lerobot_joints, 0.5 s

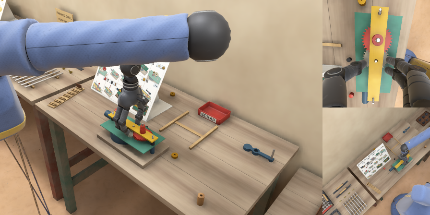R joints 103 46 -121 132 -69 -6 -16, 540 -233 99, -1 -1 -100, -99 -15 2, 50, tips 0 -37 176, 15 35 178, -15 35 178. Torso joints 762. Base. Camera -59 -1086 889, 55 62 -56, 76 -65 4
{"j1.pos": 102.9, "j2.pos": 45.9, "j3.pos": -120.5, "j4.pos": 131.7, "j5.pos": -69.0, "j6.pos": -6.5, "j7.pos": -16.3, "grip.pos": 33, "thumb_x.pos": 0.0, "thumb_y.pos": -37.2, "thumb_z.pos": 176.4, "index_x.pos": 15.2, "index_y.pos": 35.3, "index_z.pos": 177.9, "middle_x.pos": -15.2, "middle_y.pos": 35.0, "middle_z.pos": 178.1, "t1.pos": 761.5, "forward.pos": 0.0, "left.pos": 0.0, "turn_left.pos": 0.0}

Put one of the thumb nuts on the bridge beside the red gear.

{"j1.pos": 104.1, "j2.pos": 46.1, "j3.pos": -119.7, "j4.pos": 132.4, "j5.pos": -69.8, "j6.pos": -5.1, "j7.pos": -15.8, "grip.pos": 33, "thumb_x.pos": 0.0, "thumb_y.pos": -37.8, "thumb_z.pos": 176.3, "index_x.pos": 15.2, "index_y.pos": 35.5, "index_z.pos": 177.8, "middle_x.pos": -15.2, "middle_y.pos": 35.2, "middle_z.pos": 178.0, "t1.pos": 761.5, "forward.pos": 0.0, "left.pos": 0.0, "turn_left.pos": 0.0}
